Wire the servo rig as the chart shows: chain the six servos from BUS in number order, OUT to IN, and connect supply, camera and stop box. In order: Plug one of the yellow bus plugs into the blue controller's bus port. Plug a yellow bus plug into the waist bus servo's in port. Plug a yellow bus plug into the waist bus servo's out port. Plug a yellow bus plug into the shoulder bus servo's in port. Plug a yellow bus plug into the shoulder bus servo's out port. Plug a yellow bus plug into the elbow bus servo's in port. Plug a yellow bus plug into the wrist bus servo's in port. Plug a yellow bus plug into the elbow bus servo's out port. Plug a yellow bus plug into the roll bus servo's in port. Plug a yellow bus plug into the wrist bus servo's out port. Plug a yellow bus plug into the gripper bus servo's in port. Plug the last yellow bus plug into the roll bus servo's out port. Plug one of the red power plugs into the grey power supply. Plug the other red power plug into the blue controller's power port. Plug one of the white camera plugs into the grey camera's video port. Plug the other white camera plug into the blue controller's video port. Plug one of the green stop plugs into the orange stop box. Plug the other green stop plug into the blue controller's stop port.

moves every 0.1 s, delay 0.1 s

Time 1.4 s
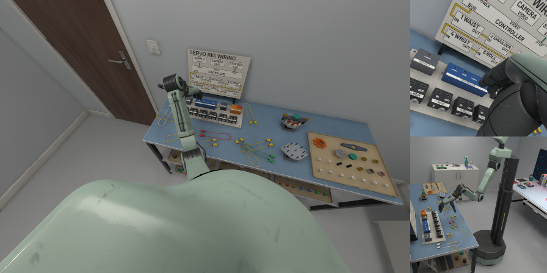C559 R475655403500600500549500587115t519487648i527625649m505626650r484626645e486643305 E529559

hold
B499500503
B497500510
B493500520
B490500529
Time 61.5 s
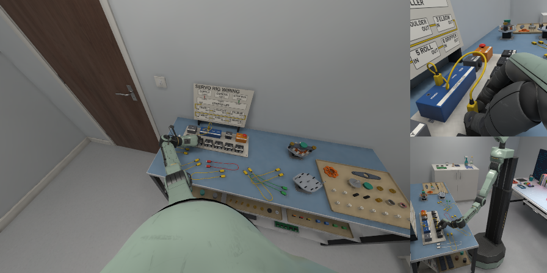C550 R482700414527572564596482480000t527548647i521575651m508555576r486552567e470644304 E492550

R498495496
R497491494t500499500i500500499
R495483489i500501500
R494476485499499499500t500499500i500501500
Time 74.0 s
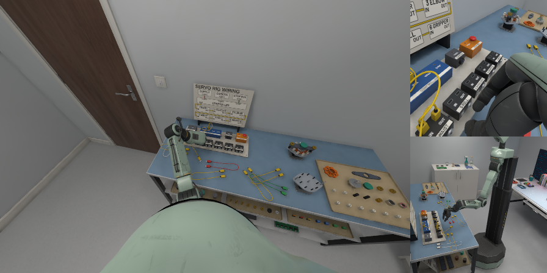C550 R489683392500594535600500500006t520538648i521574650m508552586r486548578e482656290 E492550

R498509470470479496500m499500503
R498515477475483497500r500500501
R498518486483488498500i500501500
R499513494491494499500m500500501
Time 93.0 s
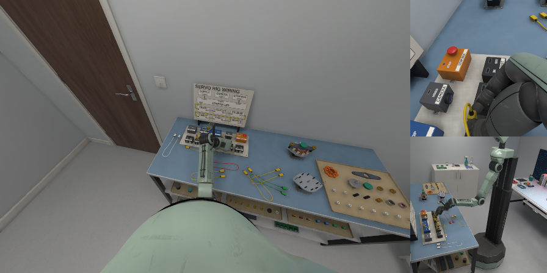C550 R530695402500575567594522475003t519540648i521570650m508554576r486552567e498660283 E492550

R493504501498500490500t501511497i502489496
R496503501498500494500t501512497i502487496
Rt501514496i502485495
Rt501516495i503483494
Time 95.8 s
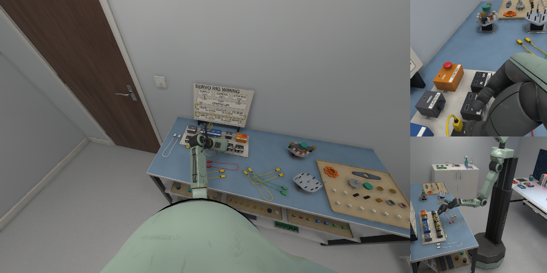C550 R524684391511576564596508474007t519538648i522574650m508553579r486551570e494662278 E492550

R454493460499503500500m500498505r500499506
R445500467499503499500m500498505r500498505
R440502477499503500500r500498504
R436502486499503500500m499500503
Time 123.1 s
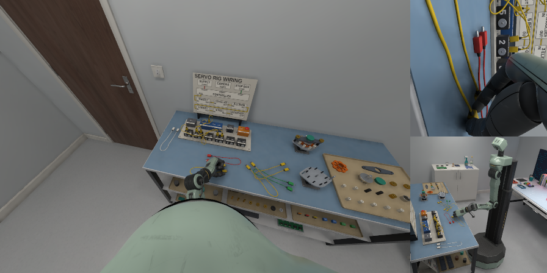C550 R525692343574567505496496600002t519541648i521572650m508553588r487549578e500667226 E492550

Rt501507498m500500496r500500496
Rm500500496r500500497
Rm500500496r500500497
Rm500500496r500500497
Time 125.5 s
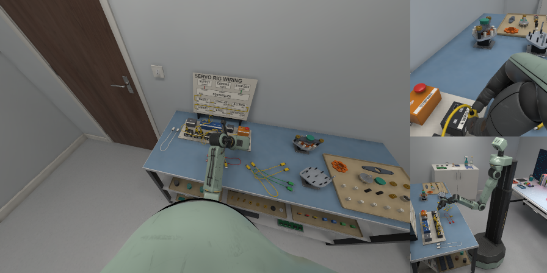C550 R553670384512579561597502478001t519542648i521571650m509554576r486551567e502664274 E492550

R506510513506506504500
hold
Rt503516495i503483494
Rt503510497i502489496
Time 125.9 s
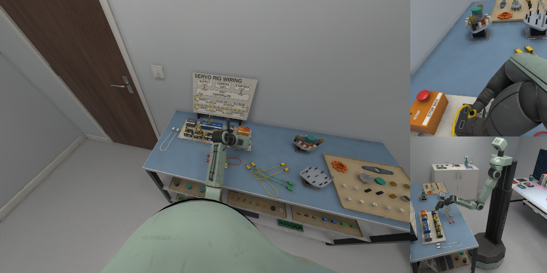C550 R556673389513575565595510470001t519542648i521571650m509554576r486551567e504662279 E492550

Rt502506498i501493497
Rt502507498
R503501506501501505500i501493498
R506502512502501512500
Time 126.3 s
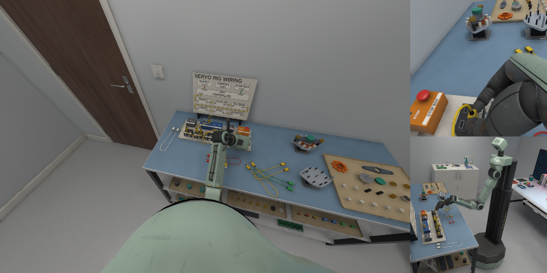C550 R556673389512575565595510470002t520541648i521572649m509554576r486551567e504662279 E492550

R508503514502501513500t501509498i501491498
R508504513502501511500t502511497i502489497
R504505508501501506500t502510497
R501504502
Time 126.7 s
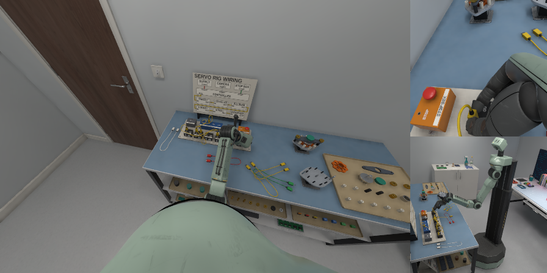C550 R558675395501574568591528469002t520542648i521572650m509554576r486551567e508659285 E492550

R500503500t501506498i501493497
R502501499
R504501499t501507498i500493498
R504501499
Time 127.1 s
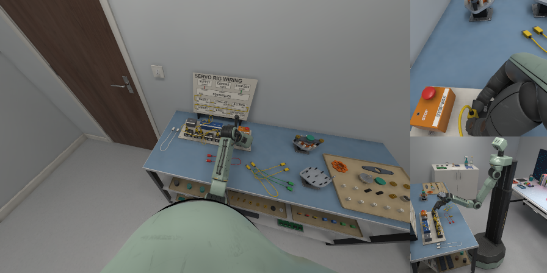C550 R559676395501574568591528468002t520541648i522572649m509554576r486551567e508659286 E492550

R499501500499500496500
R495502501497500489500
R492503502497500486500
R491504502497500486500t501509498i502491497
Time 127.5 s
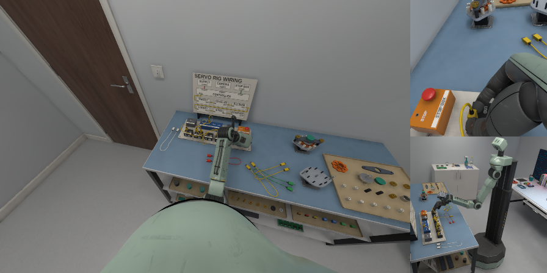C550 R559676395509575566593517468002t520541648i521572650m509554576r486551567e507659285 E492550

R494504501498500490500t501511497i502489496
Rt501512497i502487496
Rt501515495i502486495
R500503501t501517495i502484495
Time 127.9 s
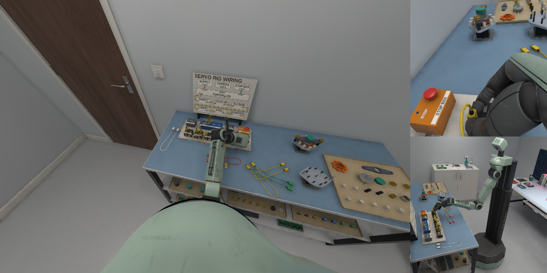C550 R557677396517575564594506468002t520542648i522571649m509554576r486551567e504660284 E492550

Rt502519493i503482493
R499505501498500500500t503528489i505472488
R499508502t503529488i506471487
R500511502t503529488i505471487
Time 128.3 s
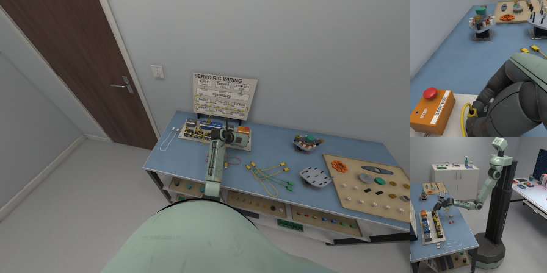C550 R557677396518575564594505468001t520543648i522571649m509554576r486551567e504660285 E492550

R500514501
R499513501498500501500
hold
hold
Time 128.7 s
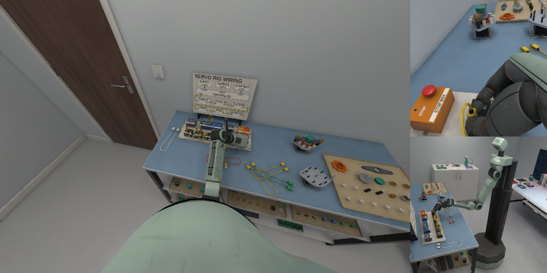C550 R557679396518575563594505467000t521543648i523571650m509554576r486551567e504660285 E492550

R500504500499500500500t502525490i504474489
R500501500500500500500t501511497i501489497
R500500499t501500500i501500500
R499499498t501499500i502500500
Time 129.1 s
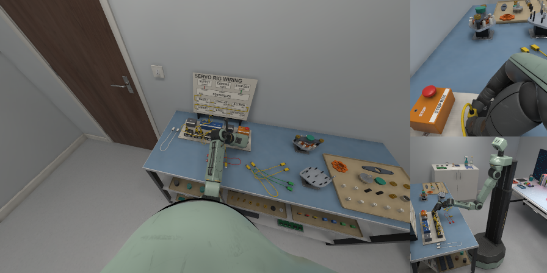C550 R557678395518575563594505467001t520542648i522572650m509554576r486551567e504660284 E492550

R499496496i500501500
R498491493t500500499
R497481488
R494473483t500499500m500500501r500499501
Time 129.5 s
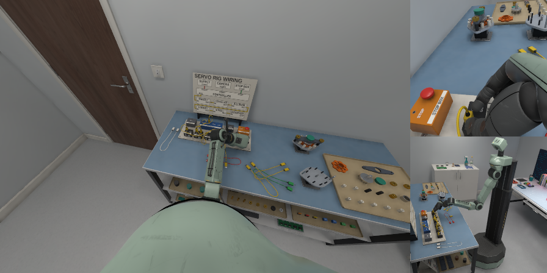C550 R556675393518575563594505467003t521541648i522573650m509554576r486551567e503660283 E492550

R488473470499498500500t499498501m500499506r500498506
R482480458497497501500t499497501i499501500m500499507
R477496449496496501500m500497507r500499507
R473510445496494501500t499499500m499500507r500499507
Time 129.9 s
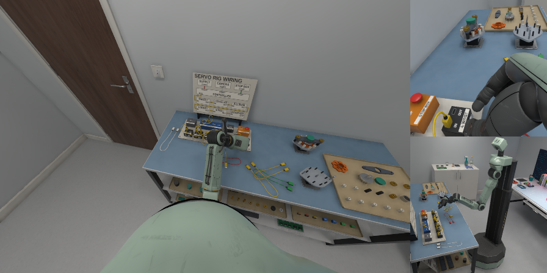C550 R550665378515577562595505470005t520539648i522574650m509553582r486549573e502663276 E492550

R472517444496493501500m499500506
R472518444495494501500m500502504
R473519446495494502500m500501502r500500502
R475521451496495502500m500500501
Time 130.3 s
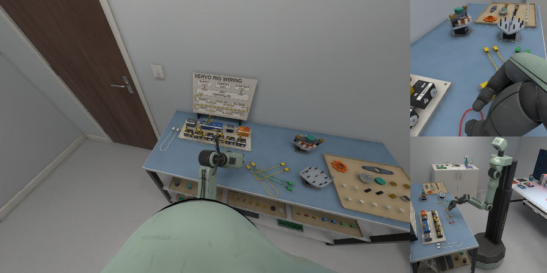C550 R538672353509581558598505479006t520538648i521574650m508553588r486548579e498668251 E492550

R482524467497496501500m500500501
R489524483
R495516493499499501500
hold
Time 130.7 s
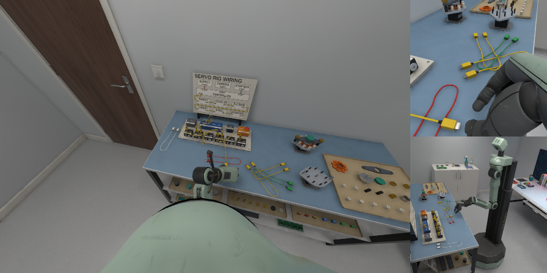C550 R530682341505583556599505484006t520538648i521574650m508553589r486548580e497668231 E492550

hold
R500500500
R500501502499499500500t500498500i499502500
R501503513495499500500
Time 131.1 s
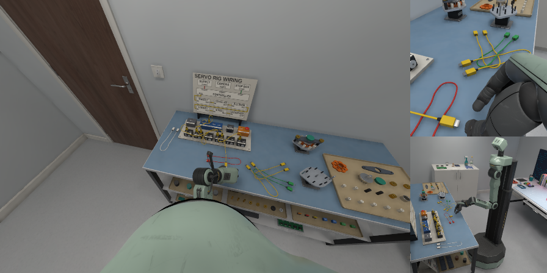C550 R530683341504583556599506484006t520538648i521574650m508553589r486548580e497668230 E492550

R502505526490499501500
R503509533487499501500i500501500
R503514531487499501500
R501516520492499501500
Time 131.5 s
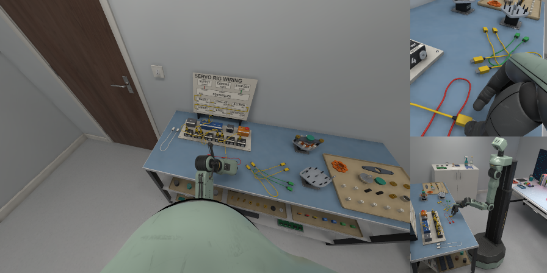C550 R531685349503589545599505485009t519536648i521576650m508553590r486548580e497669245 E492550

R500515509
R500509502
hold
hold
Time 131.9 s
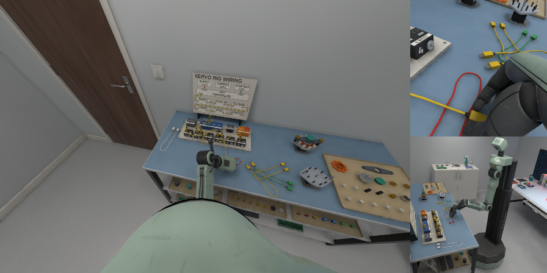C550 R532691355502592538599504486009t519536648i521576650m508553590r486548580e498668253 E492550

Rt500501500i500499500
Rt500504500i500497500
hold
Rt500504500i500496500
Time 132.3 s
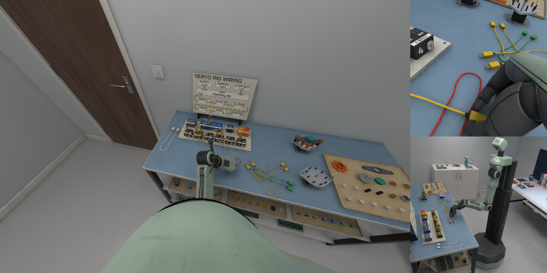C550 R532691355502592538599504485006t520539648i521574650m508553590r486548580e497668253 E492550

Rt500503500i500496500
Rt500499500i500501500
R499502500500499500500t500501499i500498499m500500499r500500498
R500501501498491500500m500500497r500500497
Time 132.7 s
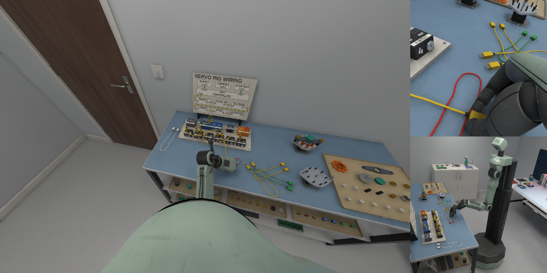C550 R532691355502592538599504486004t520540649i521573650m508553590r486548580e497668253 E492550

R500500501494481500500t500503500i500497500m500500496r500500497
R501499502490475499500r500500498
R500499503486473498500r500501498
R499499505481474495500i500497499
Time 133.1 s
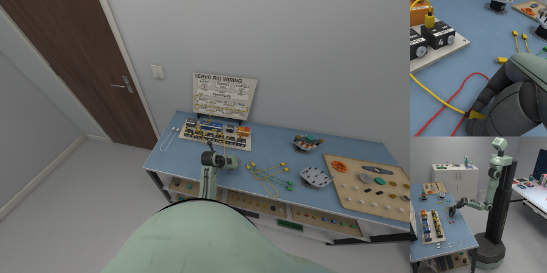C550 R531691355493596526599503515003t519540649i521572650m508553586r486548577e498668252 E492550

R498500506478476491500t500503499m500500499
R496501506476480488500
R495501506475484486500
R494503506474487484500
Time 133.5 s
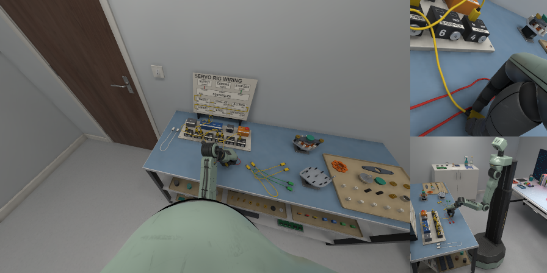C550 R531691356505599491588500547003t520541649i521573650m508553585r486549575e499667262 E492550

R494504506474489482500
R494505505474492480500
R494506504475494480500
R495507502479496483500
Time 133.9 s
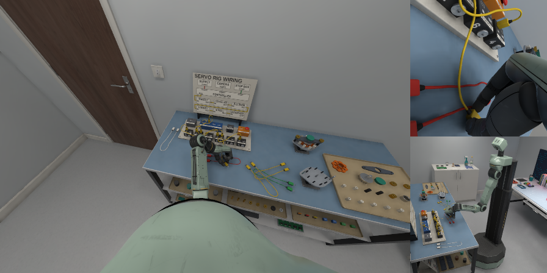C550 R530691357535583457580497560003t519541649i521573650m508553585r486549575e495663276 E492550

R497506501485498487500
R499504500492499493500
hold
hold
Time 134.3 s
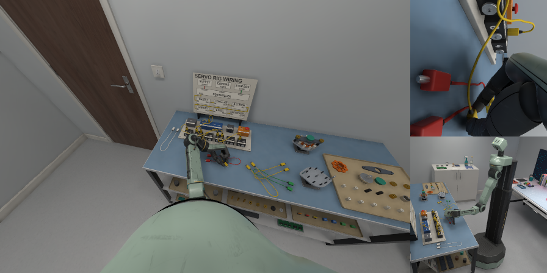C550 R529692357549567444577496563003t519541648i521573650m508553585r486549575e492660283 E492550

R501502498500500500500t501505499i501494499
Rt501511497i502488497m500500499r500500499
Rt502518495i503482494m500500497r500500497
Rt502520493i503479492m500500496
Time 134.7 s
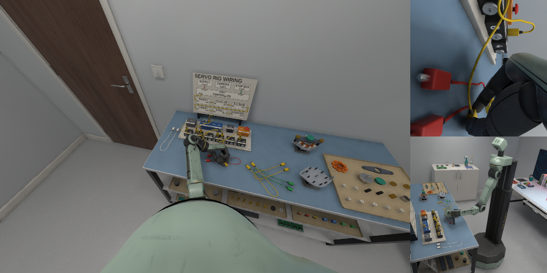C550 R529691357550566444577496564002t519542648i521572650m508553584r486549575e491660283 E492550

Ri504479492r500501497
Rt503519493m500500496r500501497
R499500499r500501497
R497488502502501501500m500500497r500501497
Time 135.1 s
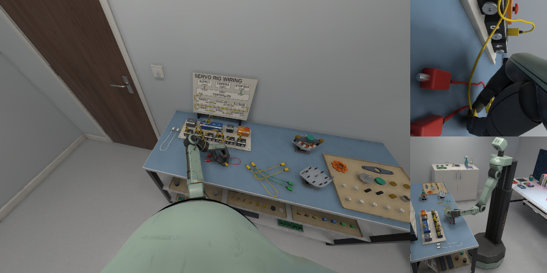C550 R529691357550566444577496564000t519543648i522572650m508553580r486550571e491660283 E492550

R492474507505502502500m500501497r500501497
R479470516515505503500t502513496i501485495
R467473525524507505500t502511497i501487496m500501498
R461479529531510508500t502509498i501489497
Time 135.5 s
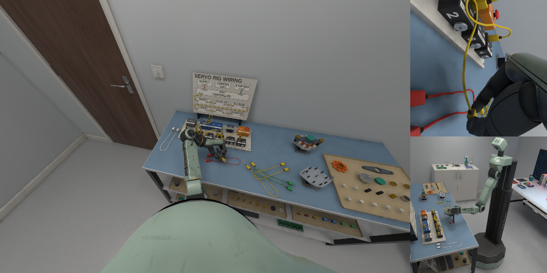C550 R522682363544577454580489558001t519542648i522572650m508554576r486551567e490659286 E492550

R461484530535513510500t502512497i502487496
R463488528534515511500t502515495i502485495
R466489526532517512500t502517494i502484494
R467490525530518512500t502519493i503482493
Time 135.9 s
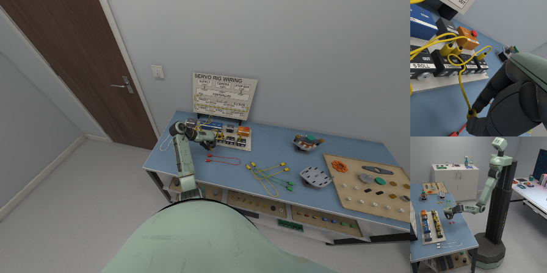C550 R505676377525596492592479532002t519542649i521571650m508554575r486551567e485656290 E492550

R468492524527518511500t503520493i504480492
R468492524526518510500
R467493524527517509500i503480493
R465493524528515509500
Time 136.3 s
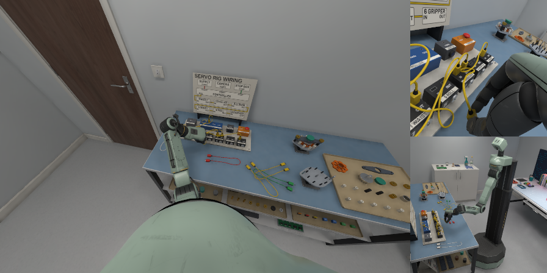C550 R490672390513595528599488497001t518542648i523571650m508554575r486551567e480653294 E492550

R464495527527513508500
R463498531525512507500
R470505529519509505500
R483512523510504503500
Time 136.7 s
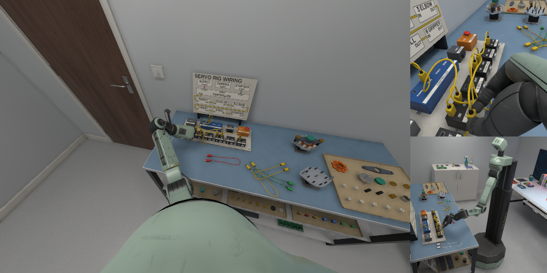C550 R474670404512579560597504475001t518542648i521571650m508554575r486551567e472649297 E492550

R494512514504501502500
hold
hold
Rt503514496i503486495
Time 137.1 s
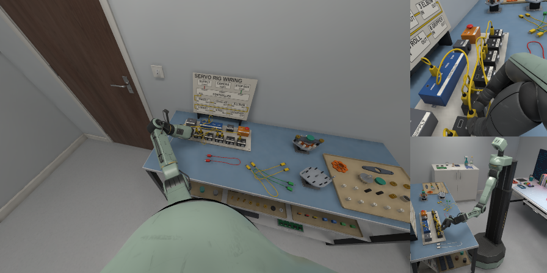C550 R471673409512575565596508473001t518542648i521571650m508554575r486551567e469646300 E492550

Rt502509497i501491497
R502501505501500503500
R506501512502500509500
R508502515502500511500t502509498
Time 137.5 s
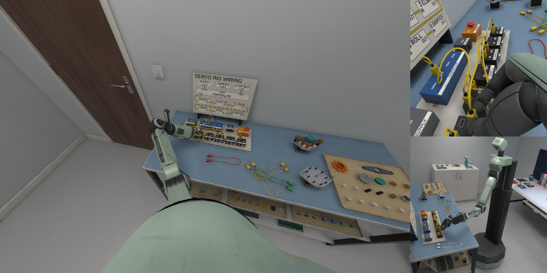C550 R471674410509575566596512473002t519542648i521572650m508554575r486551567e470646301 E492550

R507504514501500509500t502510498i502490497
R504505509500500505500t502512497i502488496
R501505503t502514496i502486496
R501504499t501509497i501491497
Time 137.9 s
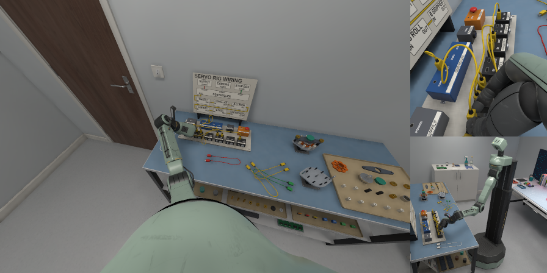C550 R473676415501575566594523473002t519542649i521572650m508554575r486551567e473645304 E492550

R503502499
R504501499
R504501499
R501501499500500498500
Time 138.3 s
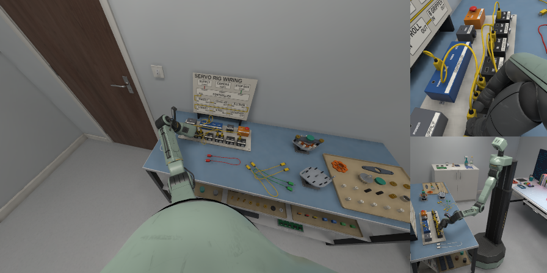C550 R474676415501575567594523474002t519542648i521572650m508554575r486551567e474645303 E492550

R497502500499500493500
R495503502498500490500
R493504502497500490500t500511497i502489497
R495504502498500493500t500513496i502487496
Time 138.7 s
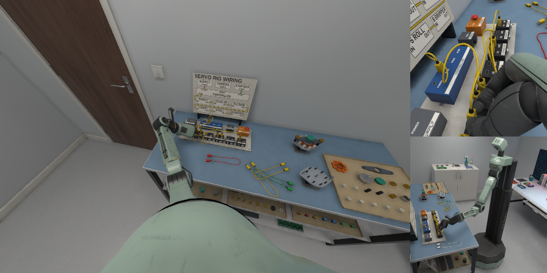C550 R474677415507575566595514474002t520542648i521572650m508554575r486551567e472644304 E492550

R498504501499500497500t500514496i502485496
R499504500499500499500t500516495i502483494
Rt500517494i503481493
Rt501518494i504480493
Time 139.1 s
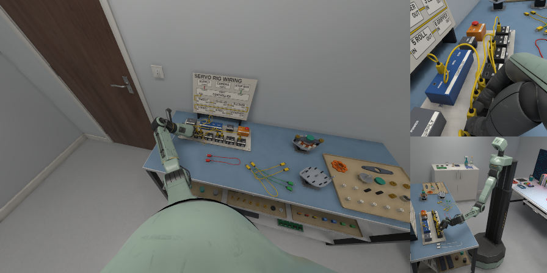C550 R473677415512576564596507473001t520543648i521572650m508554575r486551567e469643306 E492550

hold
Rt500518494
R499505502498500499500t502528489i504471488m500500501
R498508504496500498500t502531487i504469485
